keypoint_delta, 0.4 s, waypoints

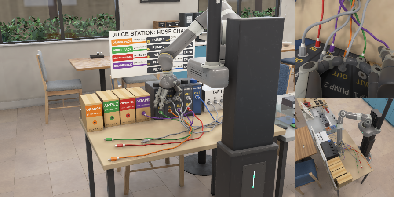R 131 585 1872, 13 99 8, -85 15 -50, 6, tips 0 -16 158, 30 99 174, 0 13 161, -30 99 174. Base. Camera 1508, -1 29 96, 100 2 0

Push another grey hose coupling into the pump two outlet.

R499499501520497512479504488t500489500i500524484m500512498r500525483
